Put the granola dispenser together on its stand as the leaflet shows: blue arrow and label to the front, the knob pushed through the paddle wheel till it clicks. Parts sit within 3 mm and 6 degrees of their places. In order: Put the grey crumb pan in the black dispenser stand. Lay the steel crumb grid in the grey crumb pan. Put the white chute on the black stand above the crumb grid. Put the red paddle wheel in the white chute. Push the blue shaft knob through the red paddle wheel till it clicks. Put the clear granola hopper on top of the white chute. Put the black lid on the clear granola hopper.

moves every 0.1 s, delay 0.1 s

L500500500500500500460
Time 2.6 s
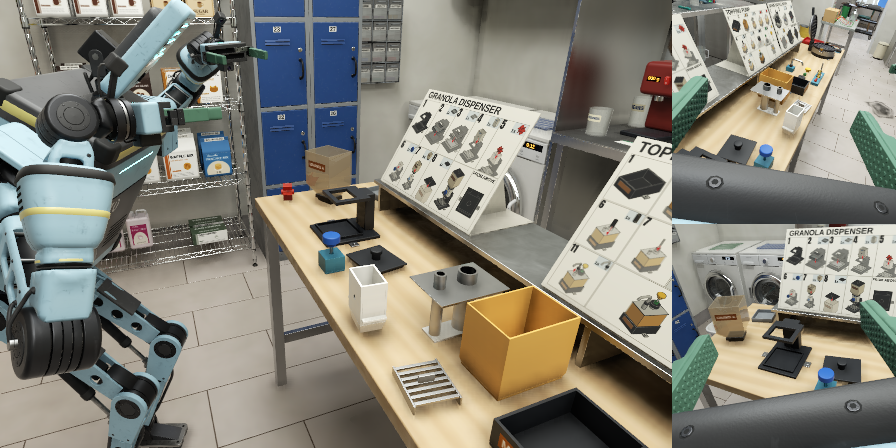C525 R436542449568508573573487433110e398606373 L441525543567508426425505434110e370556643

R506504498499502502500 L500505505501500499460
R515511496497505505500 L500513513503501498460
R527520493494509508500 L500523524505502496460
R538528490492513512500 L499532533507502495470
R545533488492516515500 L500538539508502494500
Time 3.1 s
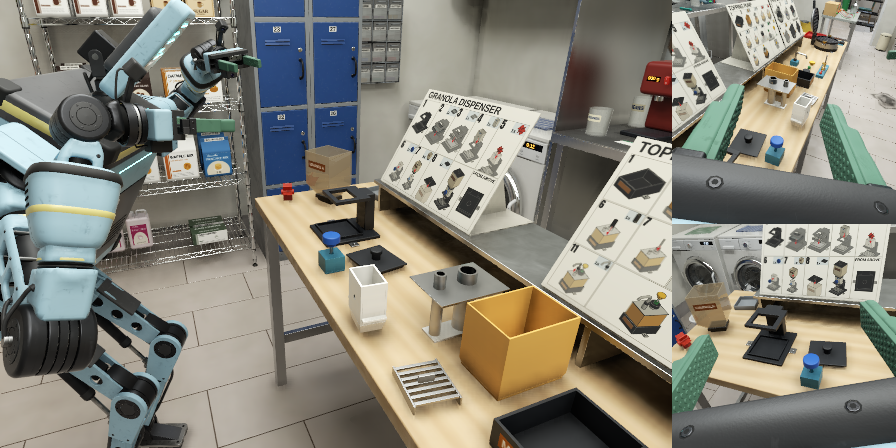C525 R447550446575521563566490425110e397603371 L441534552565509425424514436045e368572645

R548536486492518517500 L502542542510504492500
R549537485492519517500 L506544540511506491500
R549537485493519518500 L510545537511507491500
R548537485494519519500 L515541529509509492500
R547537485495519519500 L520533519507512493500
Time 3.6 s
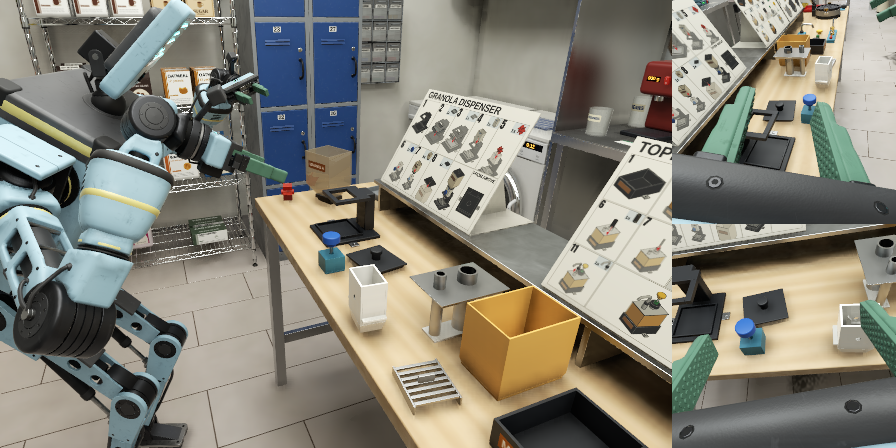C525 R473570439578553532540497408110e405597375 L445556571557512419421536450044e364604640

R542533487497518517500 L524523507504513496500
R533526490498514513500 L525513496501513500500e514475508
R527521491499512511500 L524507491499513503500
R518514494499508508500 L520503490498511504500
R510507498499504504500 L516501492498507504500
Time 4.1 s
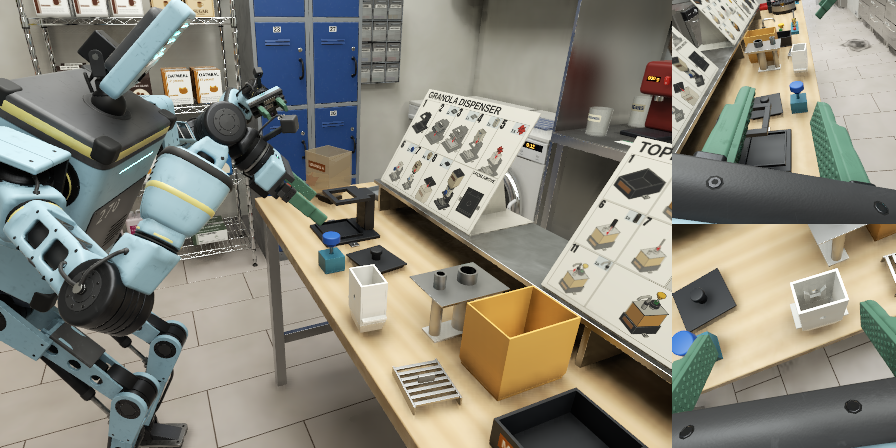C525 R490583433568572511516500401110e415595384 L457563570536512408412536470044e372593642

R505503499500502502500 L513499493498504504500e514482501
R503503498500502501500 L511499493498504505500
R503503499500502501500 L512499493498504505500
R504504499500502502500 L512499492498504505500
R504503499500502502500 L512499492498504505500
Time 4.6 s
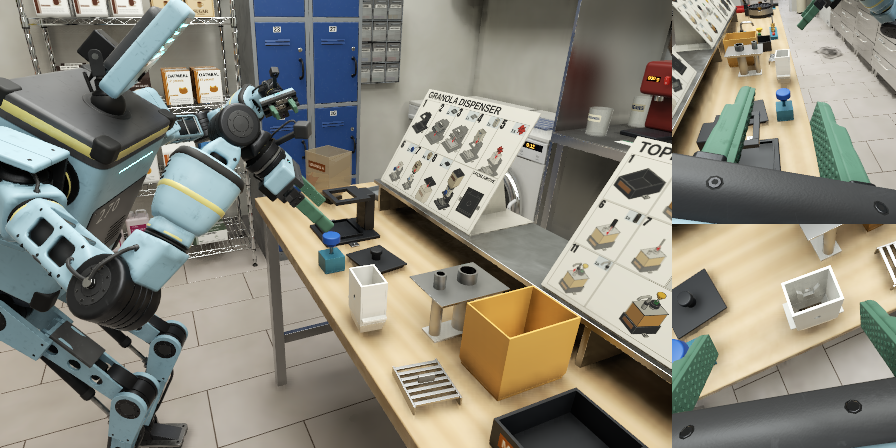C525 R492585432566575508513500401110e416594385 L463563566528512405407528477044e382590641

R504502499 L514499491499505507500e531516486
R502501500 L524497487500504513500e547518476
L533496482502503519500e557510469
L532500489507497519500e541496478
L524506502511490516500
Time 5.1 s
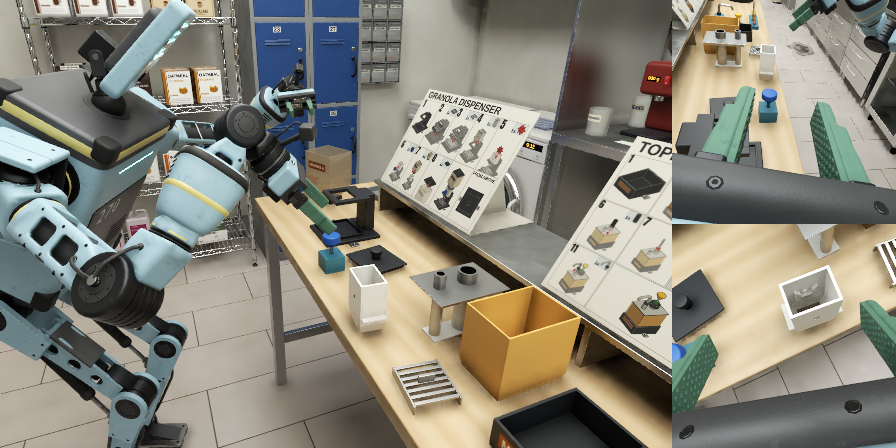C525 R493586432565575507512500401110e416594386 L477562559519521404402504482044e405595629

L513512518514483512500
L506519531516480509500
R500500500 L499525541517479508500
L494529547517480508500
L490530550515482507500
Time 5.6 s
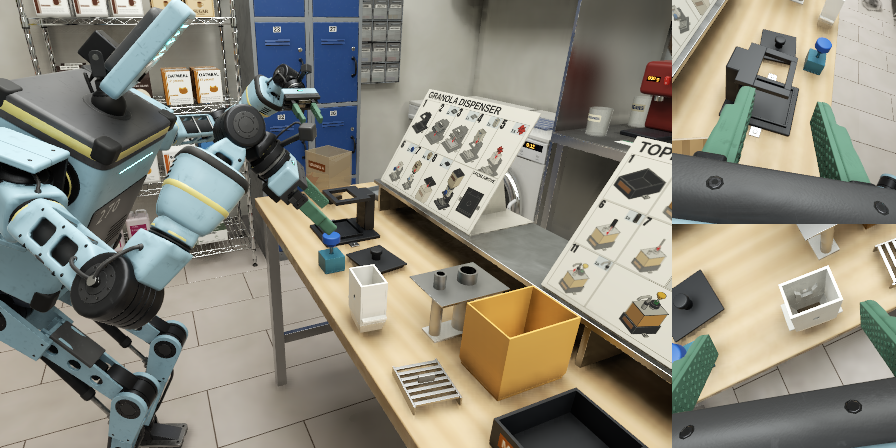C525 R493586432565575508512500401110e416594386 L479573576542552426414497449044e393585637

L488529548513485506500
L489525538510488505500
L493521526507492504500
L499520513504496502500
L503519503502498501500
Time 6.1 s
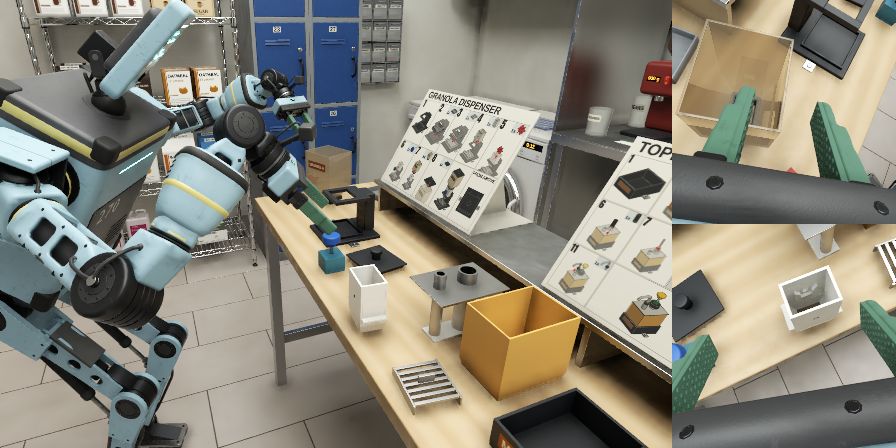C525 R493586432566575508512500401110e416594386 L475586594550566444426500433044e378578643

L505518497501499501500
L505517494
L504512495
L502505498
hold
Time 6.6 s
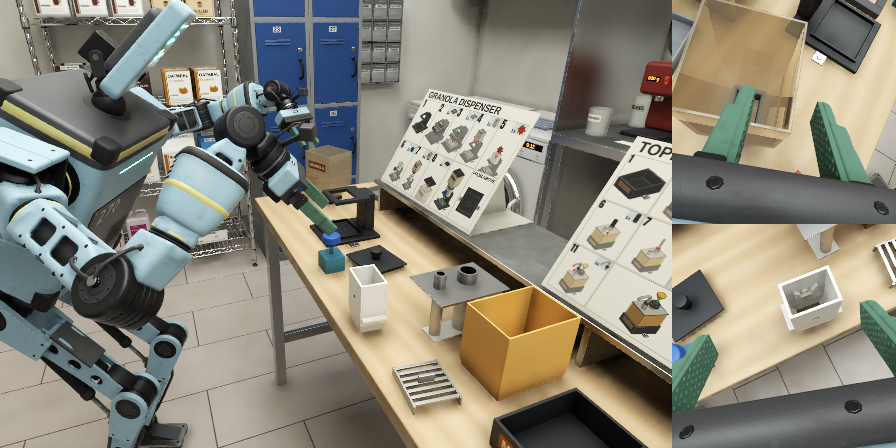C525 R493586432565575508512500401110e416594386 L477593592550567445426500432044e379580643

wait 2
L500501494
L501502487
L503506487
L504510490
L506517491
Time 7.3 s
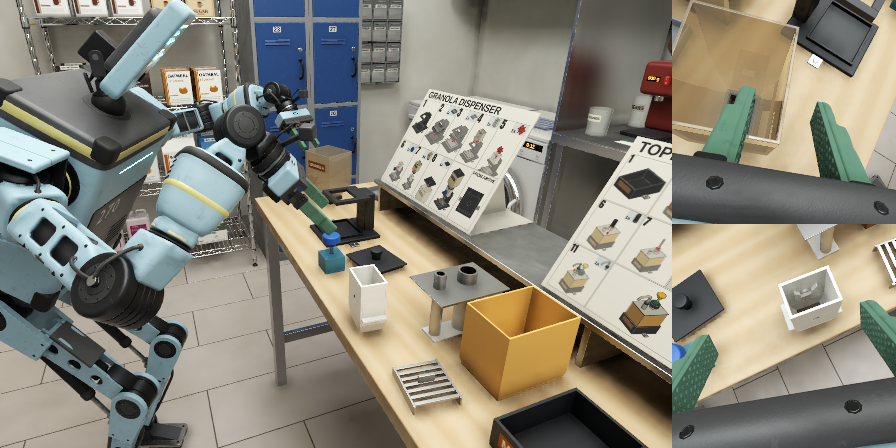C525 R493586432565575508512500401110e416594386 L478595588550567445426500432044e381582642

L507522491
L508523492
L506518494
L504510497
L501504499
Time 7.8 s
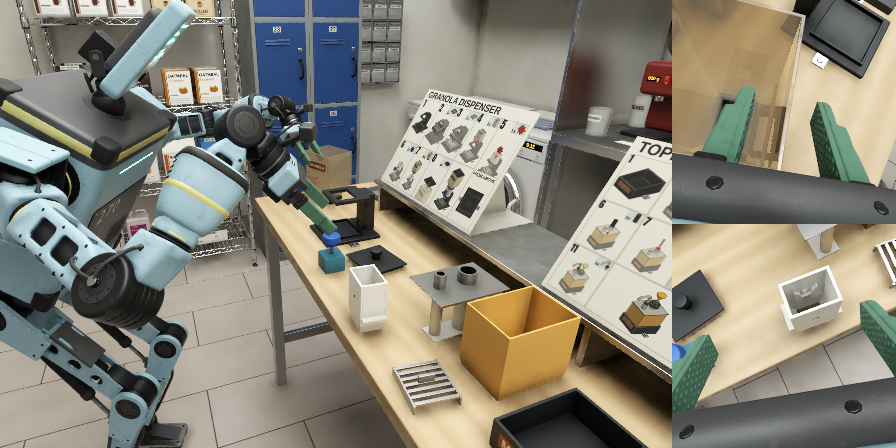C525 R493586432565575508512500401110e416594386 L482605584550567445426500432044e384586641

hold
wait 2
L500500500501501500460
L500500500500501500460
L500500500500500500460
L500500500500499500470
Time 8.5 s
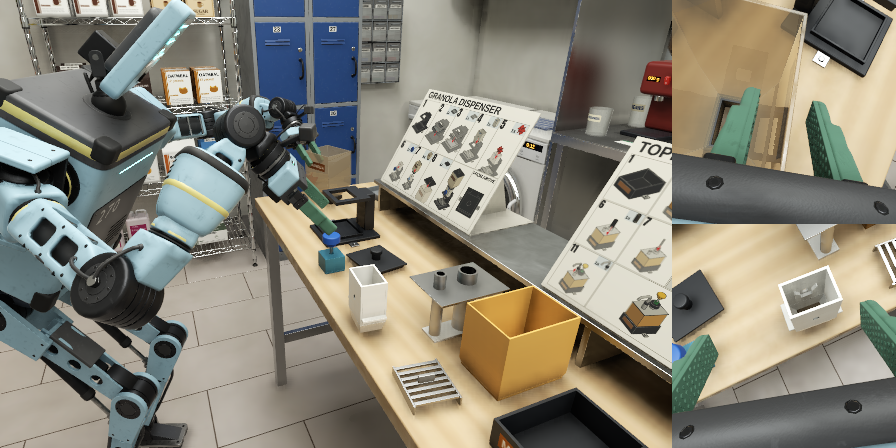C525 R493586432565575508512500401110e416594386 L482605584550567445426500433023e384586641

hold
hold
hold
hold
L500490500
L500479500500501500500
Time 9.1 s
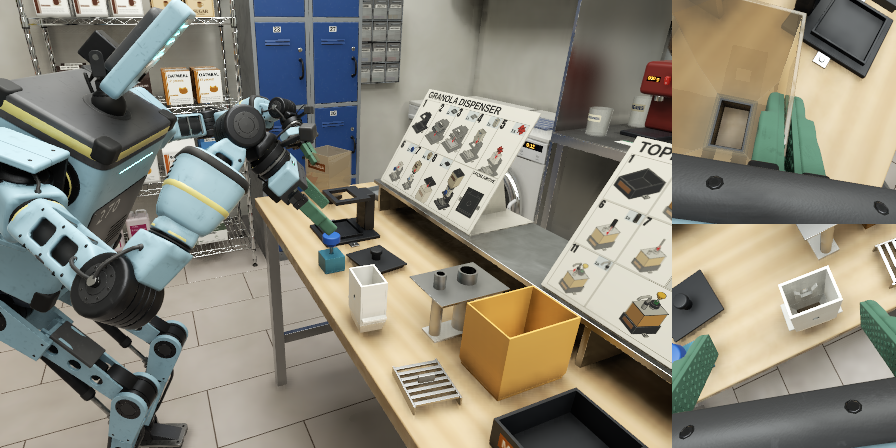C525 R493586432565575508512500401110e416594386 L482604584550567445426500432003e384586641

L500468498500505499500
L501461494500509499500e520499493
L505455488500515499500e536500485
L509451481500520499500e550499476
L513450473499523500500e558493467
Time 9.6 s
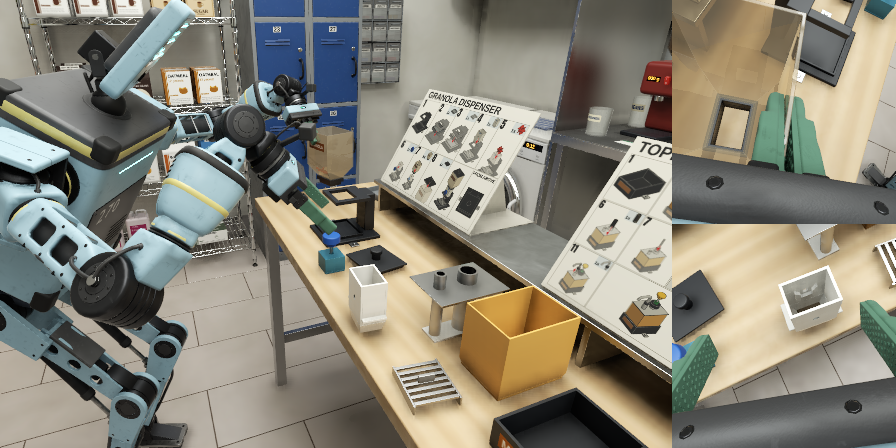C525 R493586432566575507512500401110e416594386 L483583579537567436414500450003e400586634

L515452469500523500500
L516454467500523499500
L516456467500522499500
L515459469500521499500e539459452
Re500501500 L513463473500518499500e528453456
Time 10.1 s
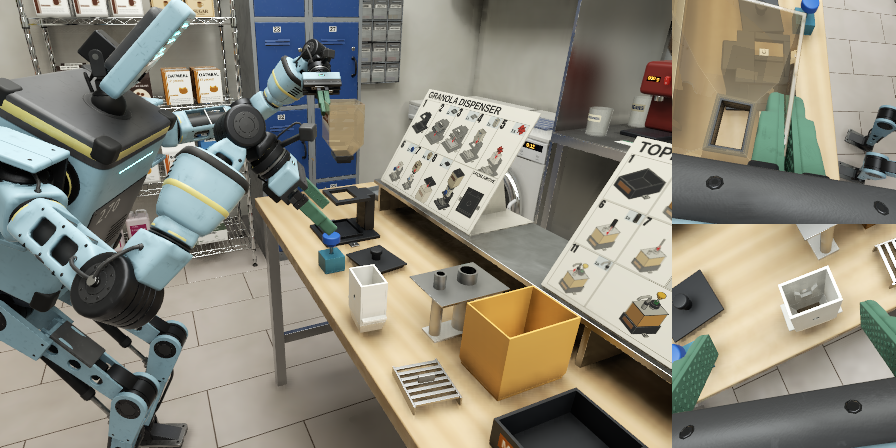C525 R493586432565575507512500401110e416594386 L491558563507568427400500490003e428570610

L510472481500513499500e515458466
L506481488500509499500e508468475
L503491495e503484488
L501497499500501500500
L500500501499500500500
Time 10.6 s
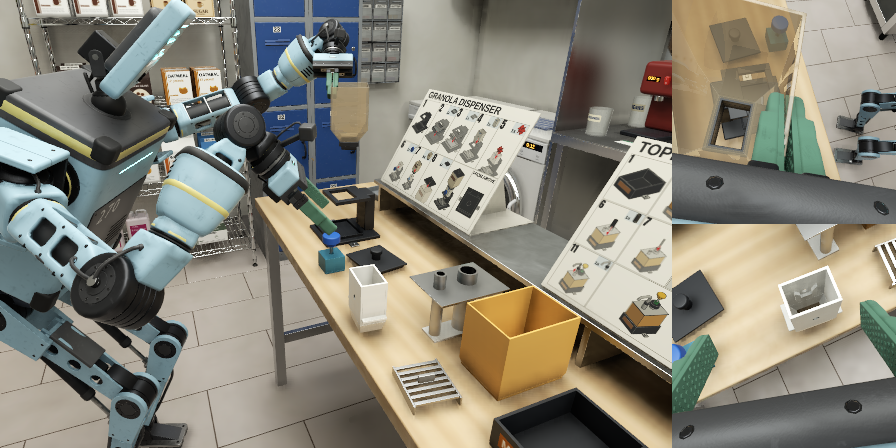C525 R493586432565575508512500401110e416595386 L494550557497568427400500505003e432556598

L500499500
hold
B501501506
B502503517
B502506529
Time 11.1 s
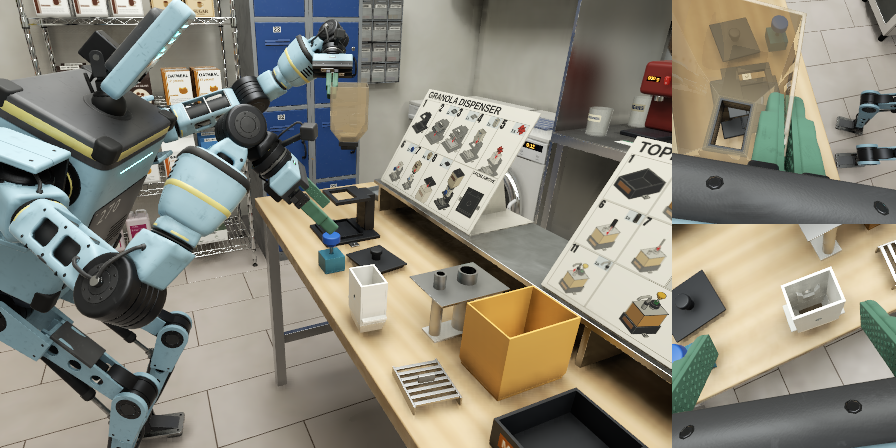C525 R495586436565575509514500401110e419595388 L493549560498568426400500503003e430556601

B503508540
B504510551
B505512560
B506514566
B506515572
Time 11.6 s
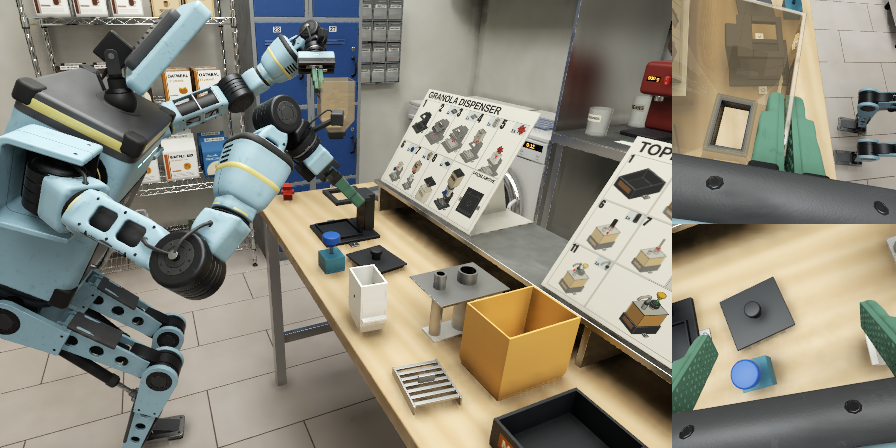C525 R507586474562575522533500406110e442595412 L481550596513567427401500483003e411556623

B506515576
B506516579
B507516578
B507515577
B506514572
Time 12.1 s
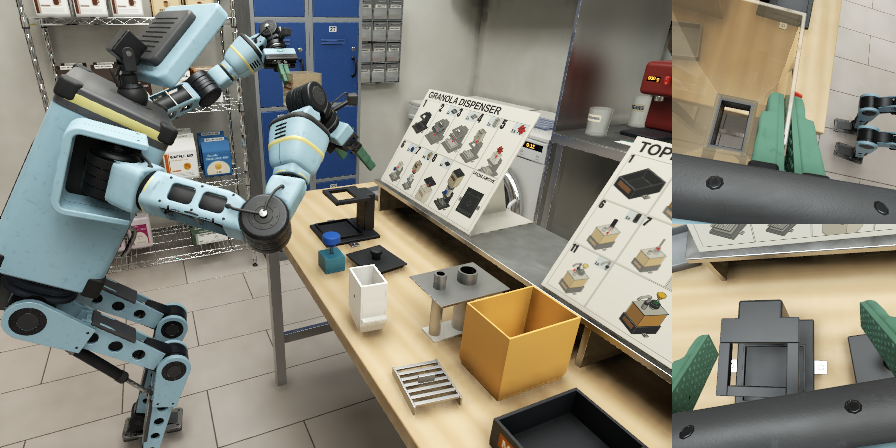C525 R511586532553575538559500419110e466595454 L451550642533567434411500455003e376556648

B505514567
B505512560
B504510551
B503508541
B503506529
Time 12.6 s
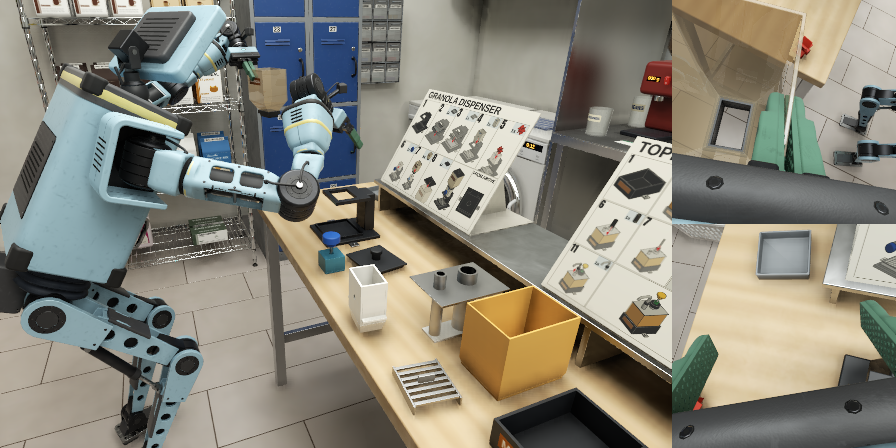C525 R502586574544575549574500433110e475595488 L421550669546567442422500438003e347556659

B502503517
hold
hold
hold
hold
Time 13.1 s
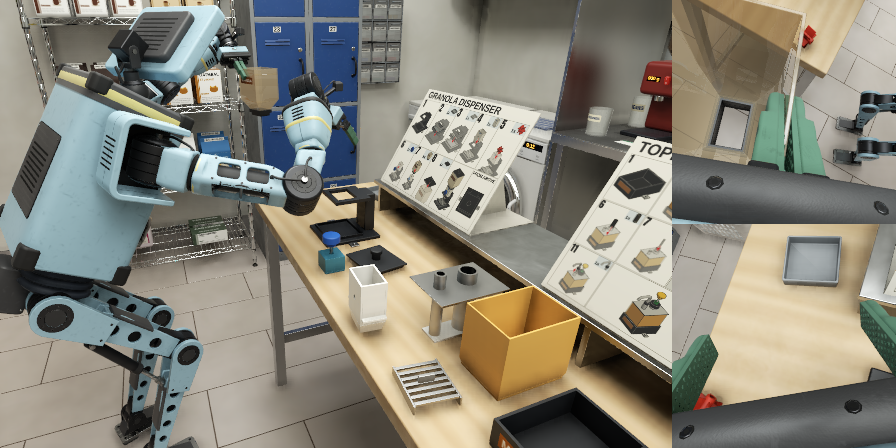C525 R501586579543575550576500435110e476595493 L417549671548567444424500435003e343556659

hold
R491496497500501500500
R480491493500502500500e502491497
R469485490500503500500e505478492
R463485489499503501500e506469490
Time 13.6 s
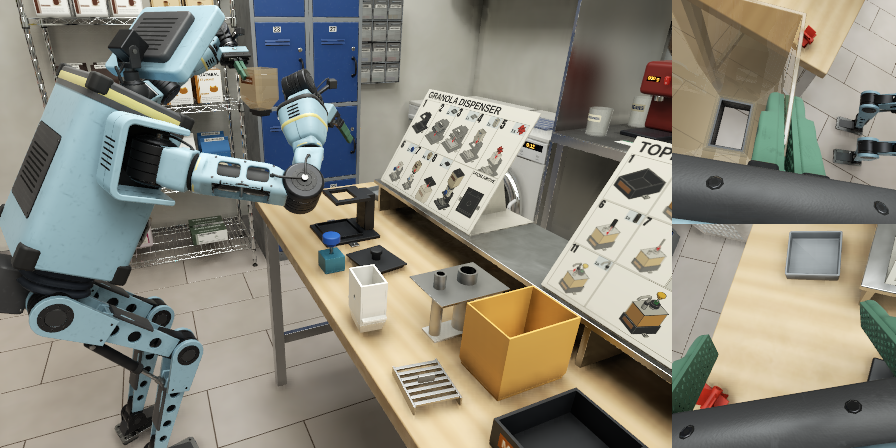C525 R493582577544575549574500433110e477590491 L416550671548567444424500435003e343556660

R463491490499503501500e505471490
R467499493499503501500e503476492
R478510498499503502500e502485493
R491519503499503502500e501494494
R506530509499503501500e500507497
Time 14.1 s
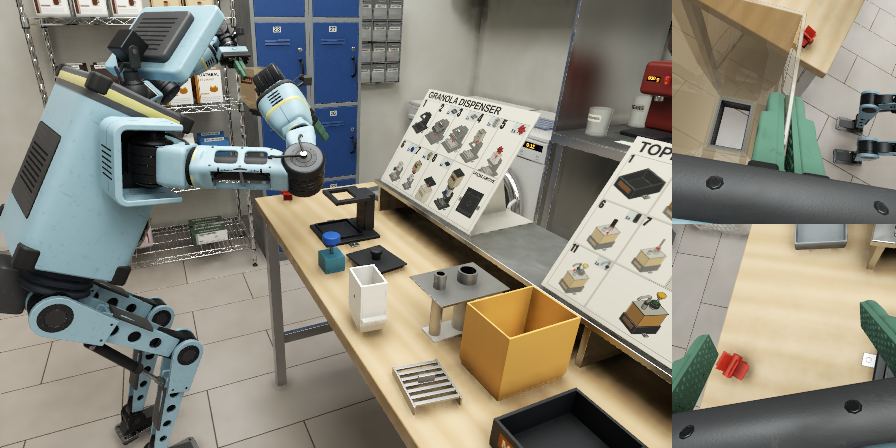C525 R479584575546577545570500429110e479580487 L416550671548567444424500435003e343556660

R518536513499504501500
R529540517499504501500
R536539520500504501500
R542537521500505501500
R544532521499505501500
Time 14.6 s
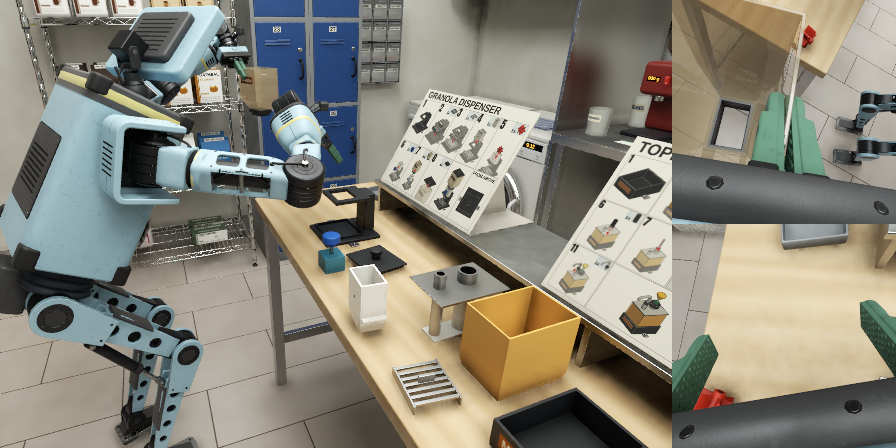C525 R495604584548578540564500423110e477589490 L416550671548567444424500435003e343556659

R547530521499505500500
R549527521500505500500
R551523521500505501500
R549520521500504501500
R542517519500504500500
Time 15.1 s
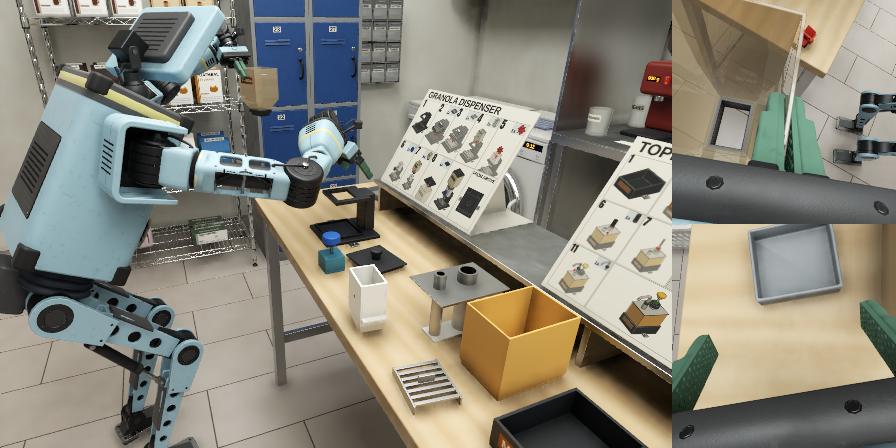C525 R521618595549580534557500418110e475592503 L416550671548567444424500435003e343556659

R534516514500503499500
R523516510500502499500
R515518507
R509518506
R506517504
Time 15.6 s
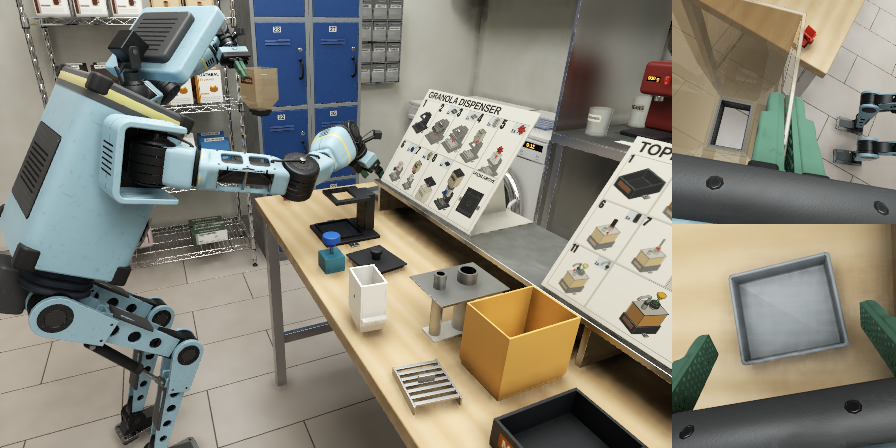C525 R533628600550580532554500416110e472593513 L416550671548567444424500435003e343556659

R503511502
hold
hold
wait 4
R500499499
hold
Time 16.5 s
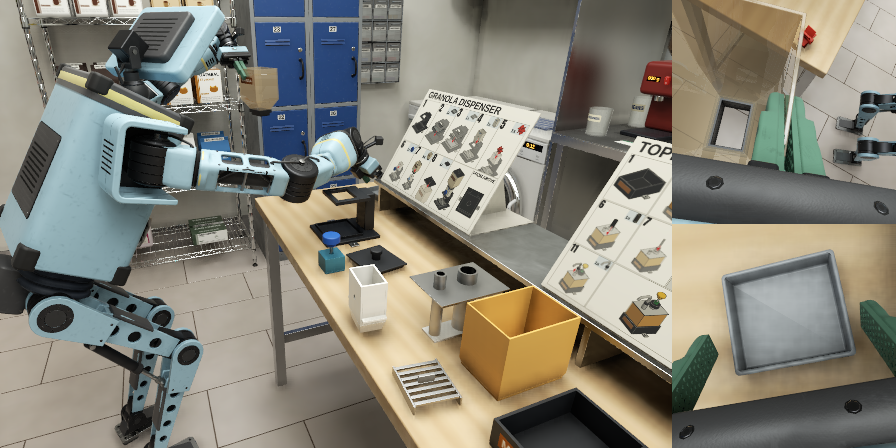C525 R533631601551580533554500416110e472594514 L416550671548567444424500435003e343556659

hold
hold
R502506502
R504512503500501501500
R504515503
R504513502
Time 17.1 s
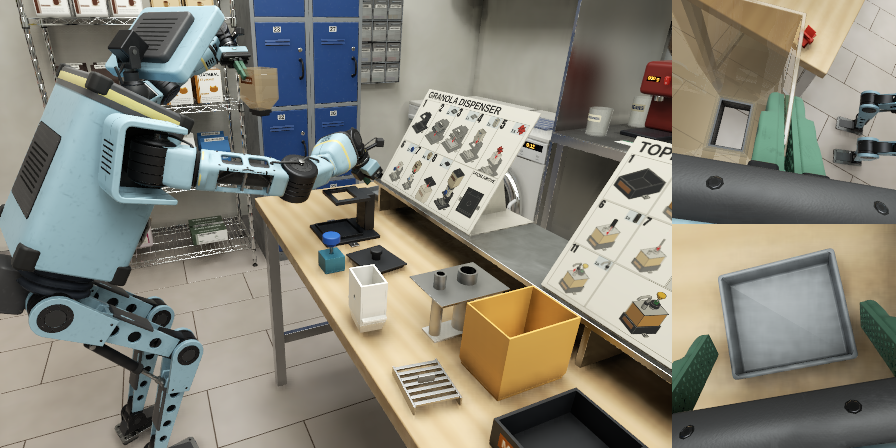C525 R535634601550580532554500416110e471595516 L416550671548567444424500435003e343556659

R502509501
R501503500
hold
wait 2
R500500500500500500460
R500500500500500500460
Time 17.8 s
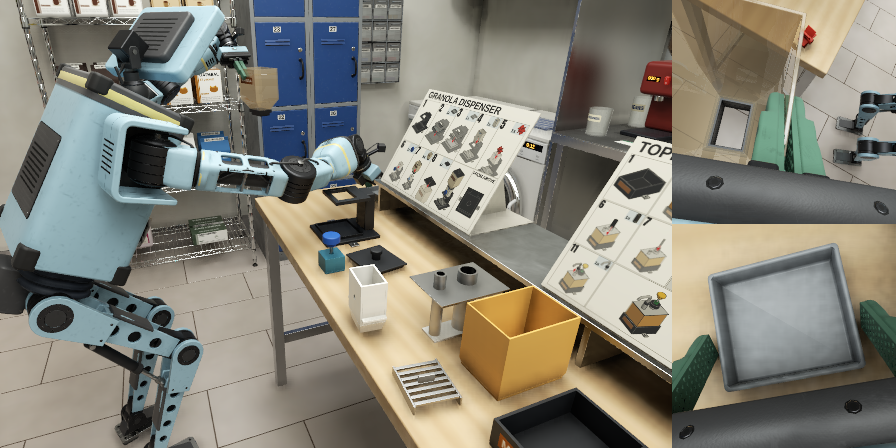C525 R535637602550580532554500416110e470596517 L416550671548567444424500435003e343556659

R500500500500500500460
R500499500500500500490
R500499500500500500490
R500499500500500500490
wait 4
R500489500
R499478500
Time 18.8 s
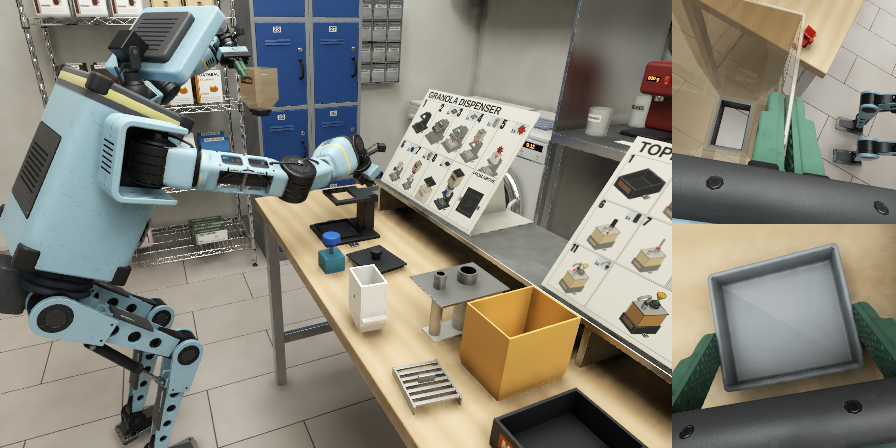C525 R535636602550580532554500416100e471595517 L416550671548567444424500435003e343556659

R494470498500499500500
R487469496500497500500
R475472492500496500500
R463476488500496500500
R452483485500495500500e508500468
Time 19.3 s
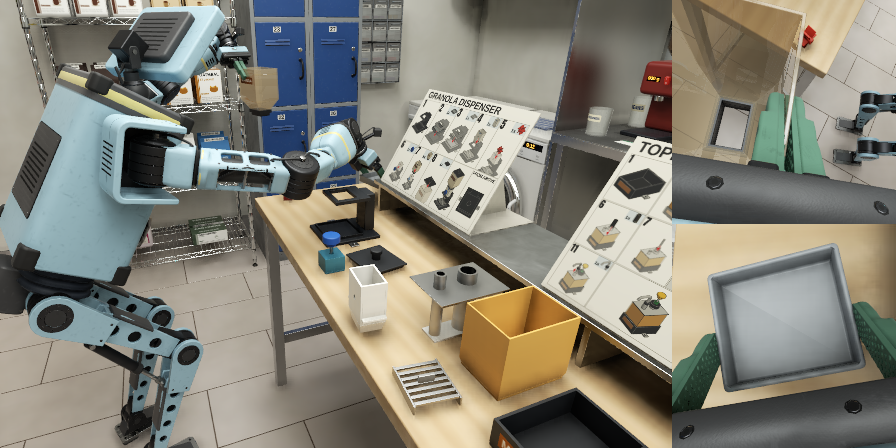C525 R527621600549580534557500418100e474592508 L416550672548567444424500435003e343556659

R444489484500494501500
R439494482500493501500
R439497482499494501500
R439499482499494501500
R438499482499494501500
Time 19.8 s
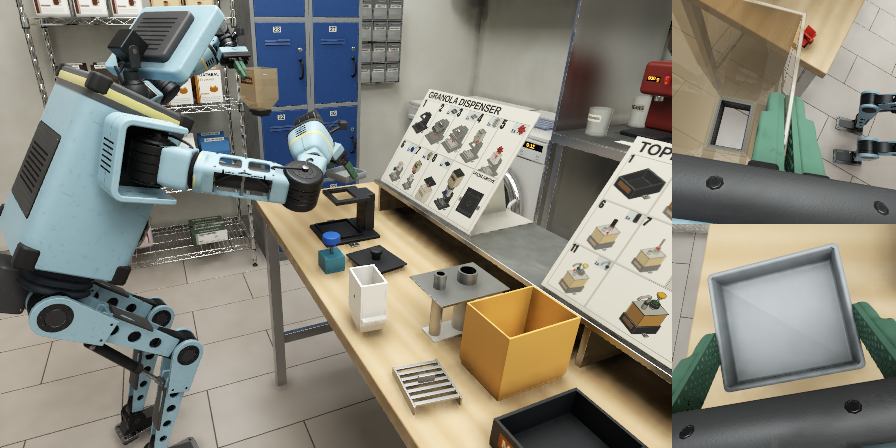C525 R497616591545580539565500424100e476594494 L416550671548567444424500435003e343556660

R438499482500494501500
R439499482500494501500
R443498483499494501500e500501500
R448497485499495501500e501498504
R461497489499496500500e500500507
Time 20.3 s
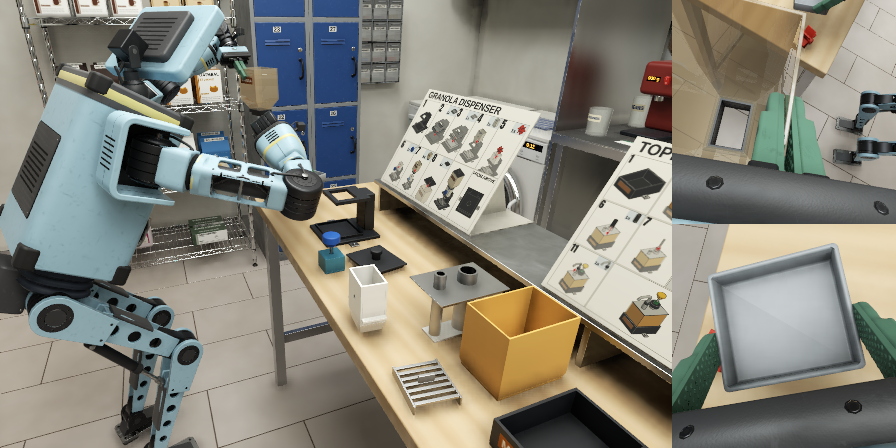C525 R466615581540580544573500432100e476595492 L416550671548567444424500435003e343556660

R473499493500497500500e499502506
R486500497
hold
R500500500
hold
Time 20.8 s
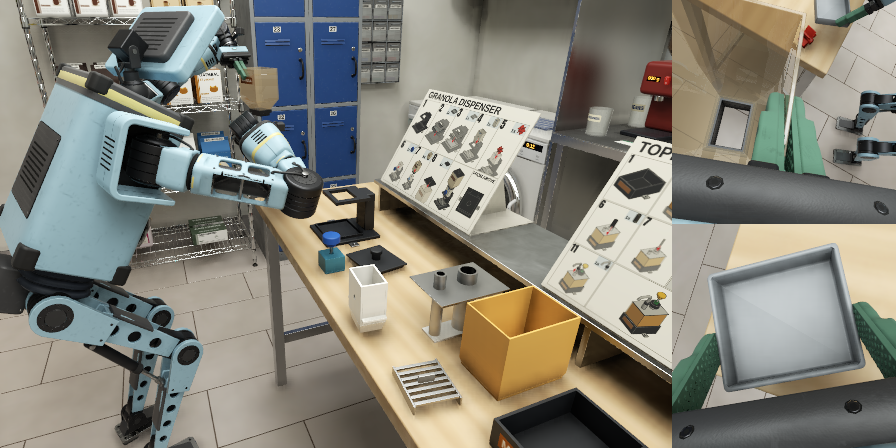C525 R456615579539580545576500434100e476596493 L416550671548567444424500435003e343556660

B500500499
B498498492
B494496478
B489493463
B485491450
B482490440
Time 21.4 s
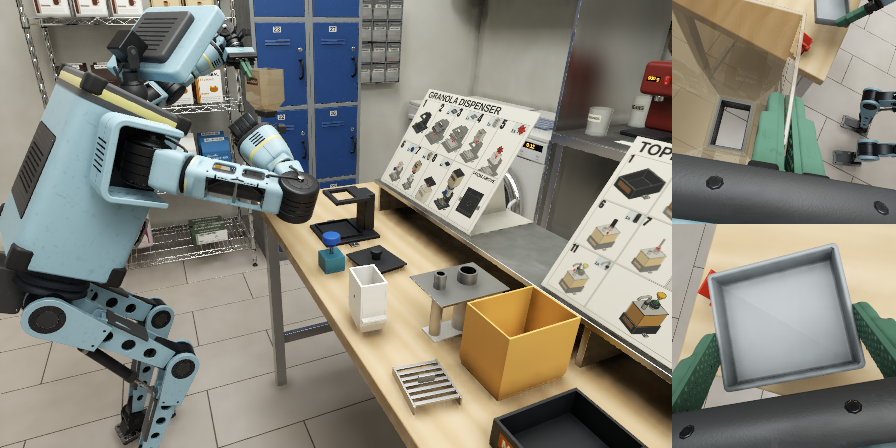C525 R459615566542580542570500429100e471596475 L427550662543567440419500442003e355556654

B480489431
B479488427
B479488427
B480488431
B482490439
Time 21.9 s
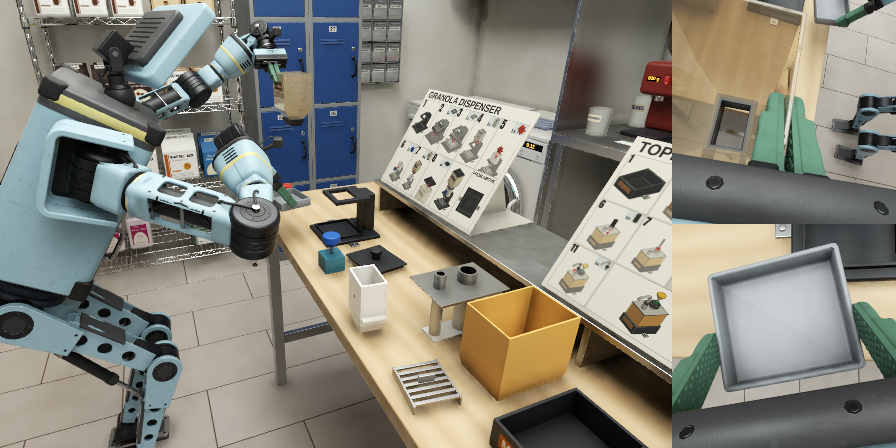C525 R461615522551580530549501413100e448596431 L455550623526567431406500465003e384556634

B485492449
B488493461
B493496476
R500500500
hold
